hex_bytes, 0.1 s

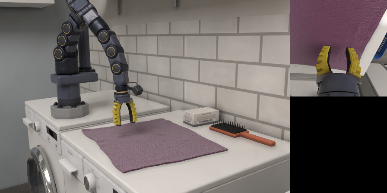R -73 285 1015, 8 99 -10, -86 2 -51, 39. Camera 353, 0 20 98, 100 2 0

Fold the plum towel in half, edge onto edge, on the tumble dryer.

8F38938297FA8417F994A
